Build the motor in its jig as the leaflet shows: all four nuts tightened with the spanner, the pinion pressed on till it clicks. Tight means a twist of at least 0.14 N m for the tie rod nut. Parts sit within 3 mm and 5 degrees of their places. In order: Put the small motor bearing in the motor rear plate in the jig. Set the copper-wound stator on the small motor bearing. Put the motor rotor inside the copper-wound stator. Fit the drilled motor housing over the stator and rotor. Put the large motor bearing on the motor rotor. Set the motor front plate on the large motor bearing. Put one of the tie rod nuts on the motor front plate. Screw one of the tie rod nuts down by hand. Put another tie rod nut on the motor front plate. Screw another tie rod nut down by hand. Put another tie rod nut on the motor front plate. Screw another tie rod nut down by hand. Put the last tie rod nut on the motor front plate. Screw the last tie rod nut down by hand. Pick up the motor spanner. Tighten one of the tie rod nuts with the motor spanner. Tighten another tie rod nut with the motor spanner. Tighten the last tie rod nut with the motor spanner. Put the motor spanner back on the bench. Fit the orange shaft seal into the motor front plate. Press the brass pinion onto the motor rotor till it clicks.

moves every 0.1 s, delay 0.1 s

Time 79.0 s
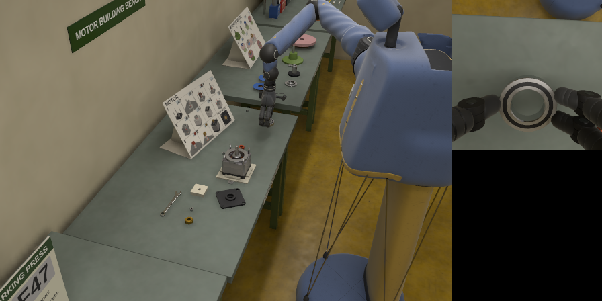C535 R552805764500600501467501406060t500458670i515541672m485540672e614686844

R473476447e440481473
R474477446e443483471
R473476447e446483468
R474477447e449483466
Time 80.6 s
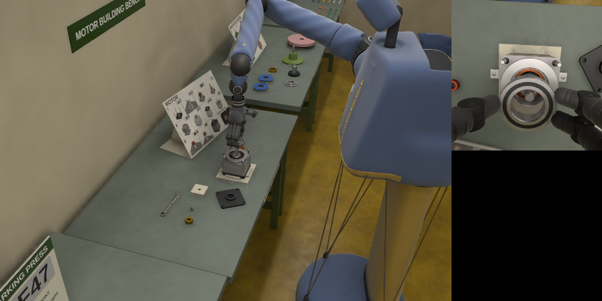C535 R512786689500600501467501406060t500458670i515541672m485541672e538660785

R501519498
R501514499
R501510499
R501505499
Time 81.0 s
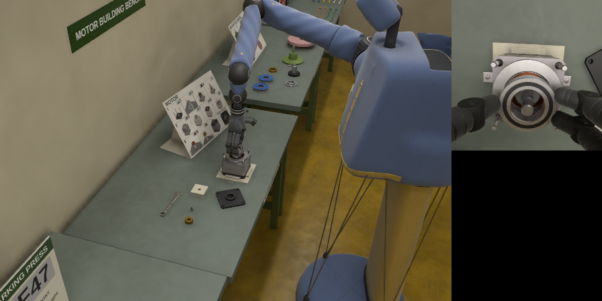C535 R512795689500600500467500406060t500458670i515541672m485541672e535667784

hold
hold
hold
R501500499
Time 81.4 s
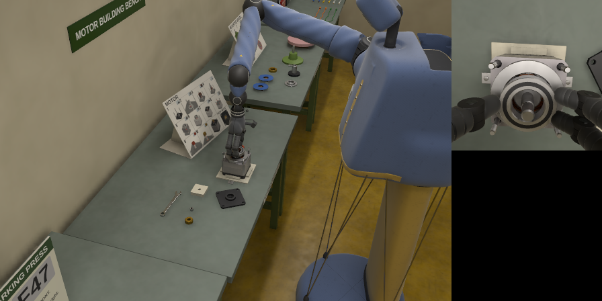C535 R512797689500600500467500406060t500458670i515541672m485541672e535668784

R501502499
R501504499
R501504499
R501503499
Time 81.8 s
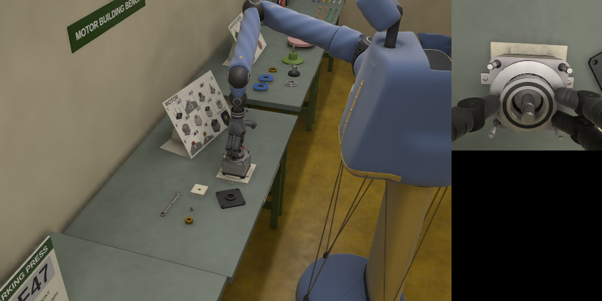C535 R512798689500600500467500406060t500458670i515541672m485541672e535669784

R501502499
hold
hold
hold
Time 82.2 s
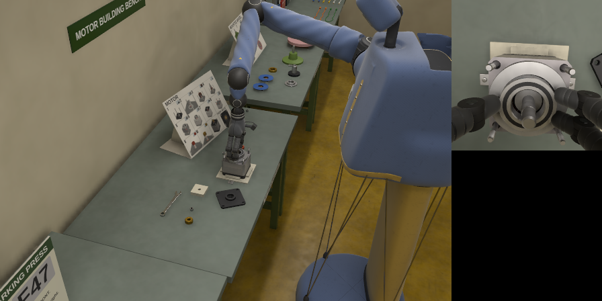C535 R512800689500600500467500406060t500458670i515541672m485541672e535670784

Rt500504499i500496499m500496499
R501496499t500500501i500499500m500499500
R501494499t500499503i500502503m500502503
R501493498t500498504i500502504m500502504
R501489499t500497505i500503505m500503505e503492502
R501483499t500497504i500503504m500503504
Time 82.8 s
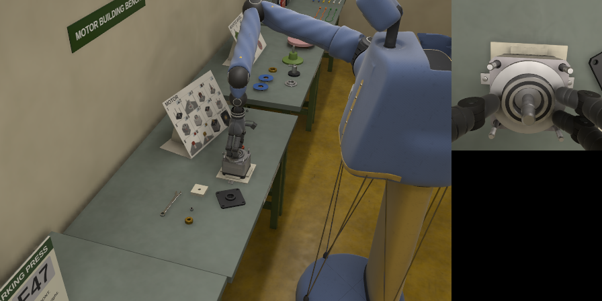C535 R512798689500600500467500406064t500456673i515543674m485543674e535669784

R500477499t500498502
R501475499m500501501
R502477499t500499500m500501500
R501481498
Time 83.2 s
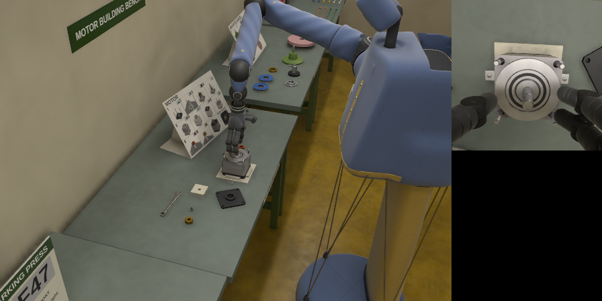C535 R512790689500600500467500406071t500453677i515546678m485546678e537664785

R500489498
R500496499
hold
hold
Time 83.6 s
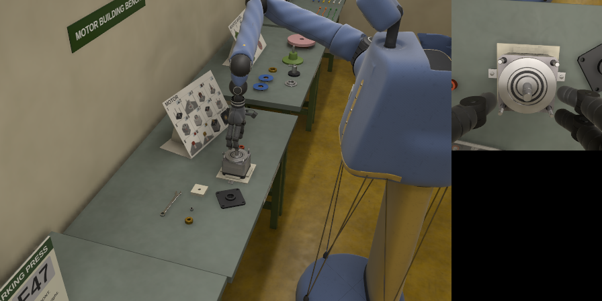C535 R512785689500600500467500406071t500452677i515546678m485546678e538661785

hold
R500496489500494500500t500504494i500496494m500496494e496495492
R498494477501487500500t500509489i500488482m500488482
R495496463501479500500t500511483m500489483
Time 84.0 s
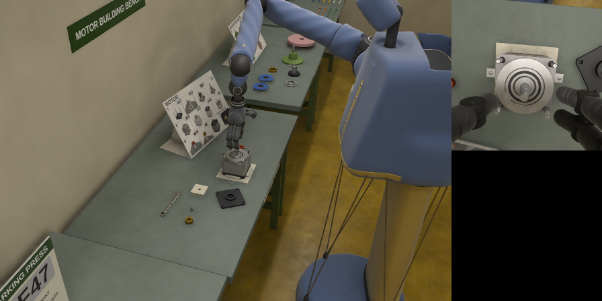C535 R511785686500600500473500404065t500455674i515542675m485543674e537660784

R494501454502475500500t500508494i500502501m500501501
R493510448502472500500t500503499i500501503m500501503e473501449
R493519447502472500500t500497501i500498496m500498496e473507446
R494529451501479501500t500498496i500497493m500496493e475519450
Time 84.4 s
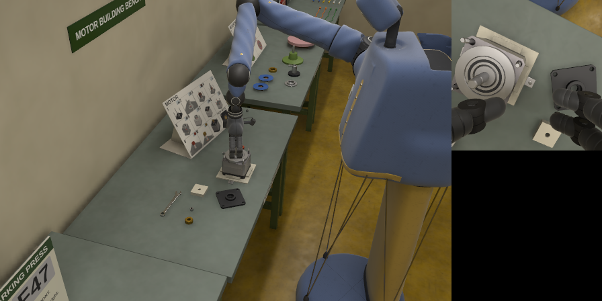C535 R508787667500600503510503401050t500465664i515537668m485537667e527658765

R495536457500488501500t500501495i500498495m500498495e478528456
R495537464500495501500t500503498i500500501m500500501e482529464
R496535469499498501500t500500499i500499499m500500499e486530468
R497532474t500499502m500499499e490526475
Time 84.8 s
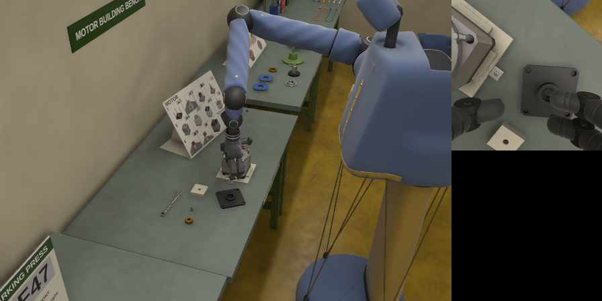C535 R505802649499600504527504404047t500465660i515534662m485534661e517667744

R498529478t500502501i500497498m500497498
R499525483t500500499i500501500m500500499
R499522487t500501497i500501499m500501500
R500518493t500500498i500501500
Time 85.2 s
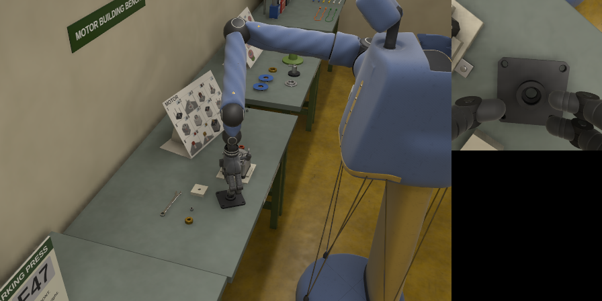C535 R504815641499600503527504404045t500465660i515533660m485533660e513677734

R500513496
R501507498
hold
hold
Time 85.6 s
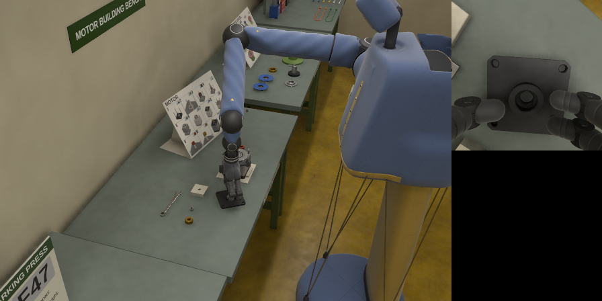C535 R504820640499600503527503404046t500465659i515534660m485534660e512682731

hold
R500504499500501500500
R500508499501502500500
R501509499
R501506499500501500500
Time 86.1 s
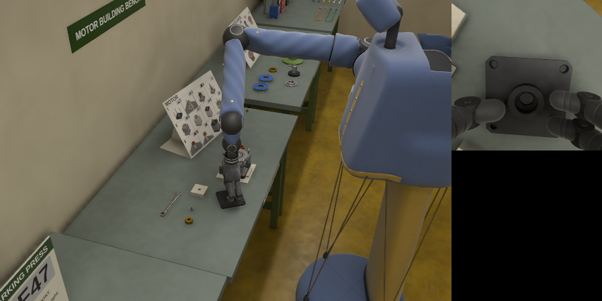C535 R504822640499600504525504403046t500465659i515534660m485534660e512684731

R501503500
hold
hold
hold
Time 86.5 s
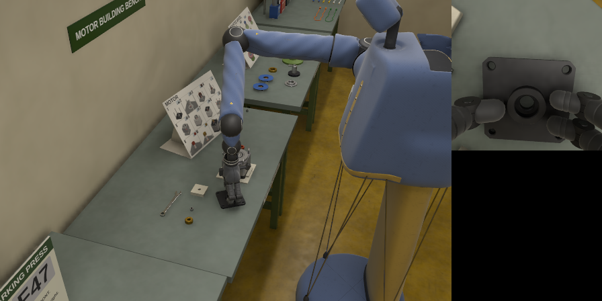C535 R504824640499600503525504403046t500465659i515534660m485534660e512685731

Rt500503500i500496500m500496500
Rt500510500i500488500m500488500
Rt500511500i500488500m500488500
Rt500505500i500489500m500489500
Rt500504497i500498498m500498498
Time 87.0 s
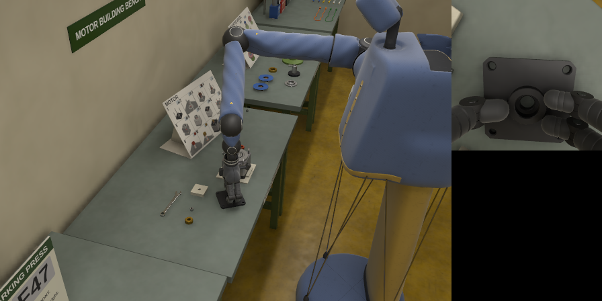C535 R504824640499600503525504403035t500469660i515527661m485527661e512685731

R501501499t500510494i500494495m500494495
Rt500516491i500490493m500490493
Ri500488494m500489494
Rt500517492i500486494m500486494
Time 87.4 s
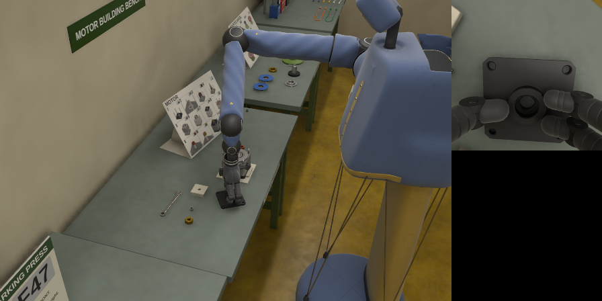C535 R504824640499600503525504403035t500470659i515528660m485528660e512685731

hold
R501498499
R501491499
R501482500e501487503
R501471503500502500500e503479509
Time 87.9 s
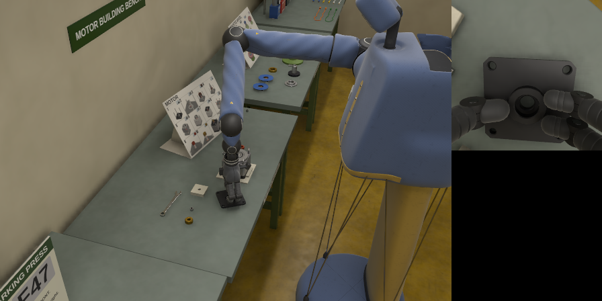C535 R504822640499600504525504403035t500470660i515527661m485527660e512685731

R502462506500505500500e505476514
R503456511500507500500e507477518
R502451514500508500500e509470523
R503451516500509500500e510471521
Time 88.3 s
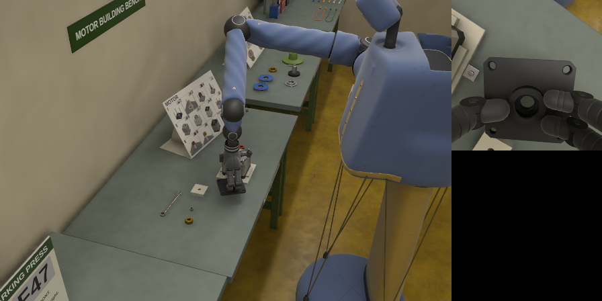C535 R505807644499600503517503402035t500470660i515527661m485527660e514675736

R504450517500511500500e512471524
R504453523500514499500e516462524
R505459530501518499500e519457526
R507467538501521500500e521469535
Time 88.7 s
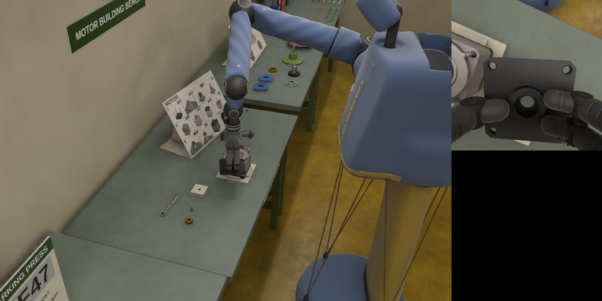C535 R506788653500600503499503400035t500470660i515527661m485527660e520661747

R508476543500521500500e522484544
R507486546500516499500e521496546
R506493545500510499500e520500543
R507499540501506499500e517504536
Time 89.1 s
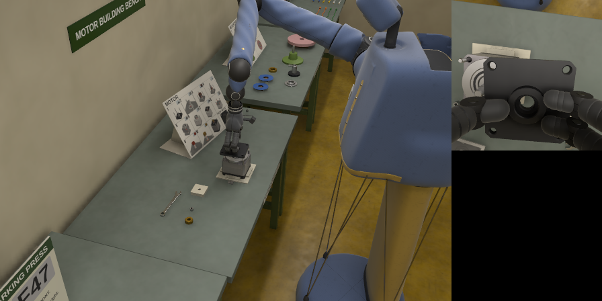C535 R509780672501600503473503404035t500470660i515527661m485527660e529652764

R506501534501504500500e516503531
R506507527e512507524
R504512520500501500500e508510519
R503515512t500518490e503513511
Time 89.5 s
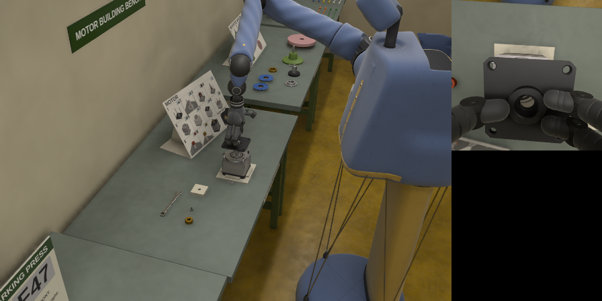C535 R511784686501600503468503405035t500470660i515527661m485527660e535653778

R501514505e499513504
R501512501e497512499
R502509499e498508500
hold
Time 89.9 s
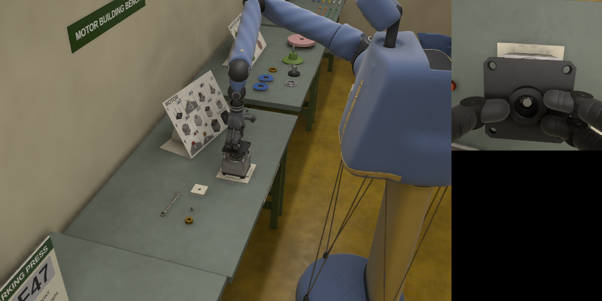C535 R511790689501600503468503405035t500470660i515527661m485527660e535658780

R501498499
hold
hold
R500499498502501500500
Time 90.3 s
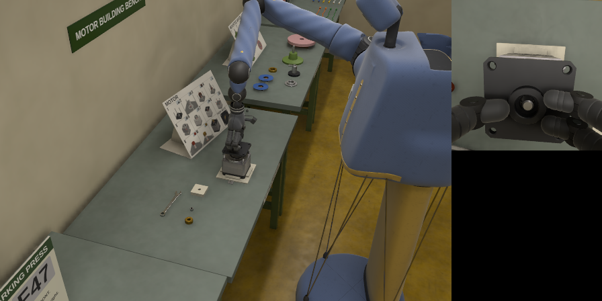C535 R512792689501600503467503405035t500470660i515527661m485527660e535659780

R500501497503501500500
R500502497
R501502498
R502502499
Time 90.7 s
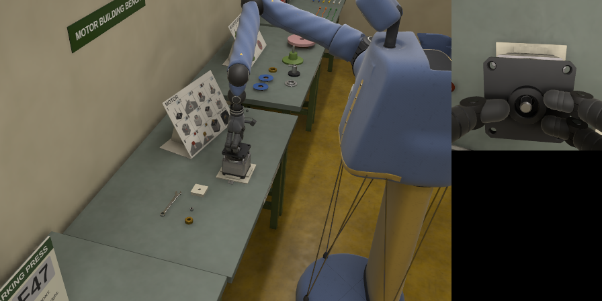C535 R511794688501600506467506406035t500470660i515527661m485527660e533660778

R502502499
R501503499
R501503499
R501504499
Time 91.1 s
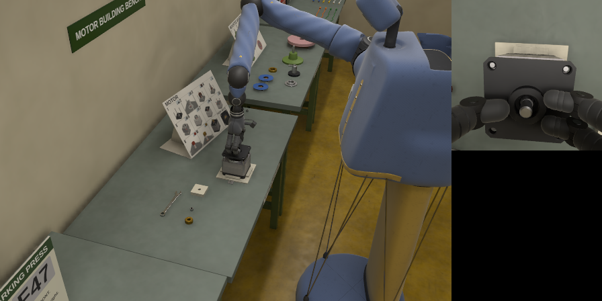C535 R512796688501600505467506406035t500470660i515527661m485527660e533661777

R501505499
R501504499
R501502499
R501500498
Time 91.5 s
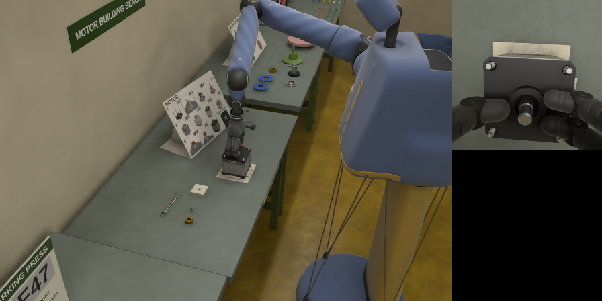C535 R512799688501600505467506406035t500470660i515527661m485527660e532664777

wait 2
R501500499t500514493i500490496m500490496
R501499499t500505498i500496499m500496499
R501497499t500499500i500501500m500501500
R501495499t500498500i500502500m500502500
R501489499t500496500i500504500m500504500
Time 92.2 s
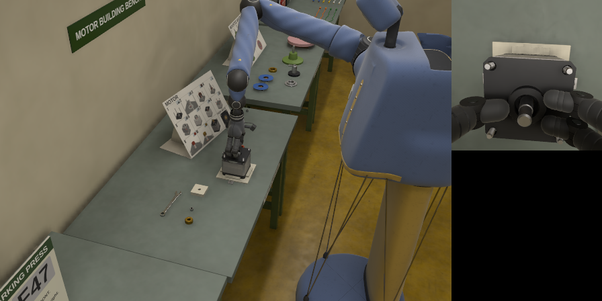C535 R512799688501600505467505406035t500469660i515527661m485527661e532665777

R501484499t500494500i500506500m500506500e504489501
R501478499t500496499e506485503
R501475499t500499499e506486502
R501477499i500501499e506487503
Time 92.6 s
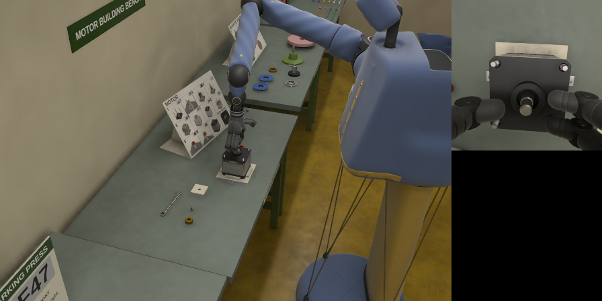C535 R512793688501600505467505406046t500464660i515533661m485533661e533660778

R500481499
R501489499
R501495499
hold
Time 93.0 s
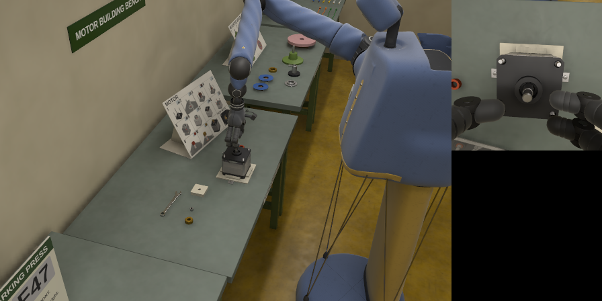C535 R512786688501600505467505406046t500465659i515534660m485534661e535655778

hold
Rt500498502i500502503m500502502
Rt500490511i500514512m500514512
Rt500466519i500535518m500535518
Rt500456516i500542515m500542515
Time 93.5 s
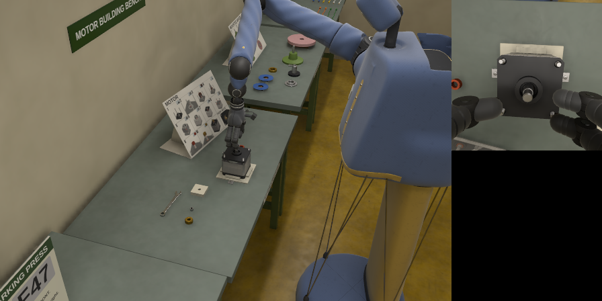C535 R512786688501600505467506406063t500458667i515543669m485543669e535655778

Rt500462506i500535506m500535506
Rt500476499
Rt500488498i500512499m500512499
Ri500507499m500507499
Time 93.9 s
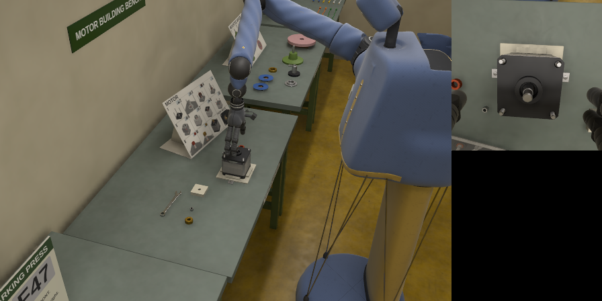C535 R512786688501600505467506406151t500411678i515585679m485585679e535655778

hold
R498496504t500508500i500490500m500491500
R494490512500499500500t500512500i500488500m500488500
R489485524500497500500t500510499i500489499m500490499
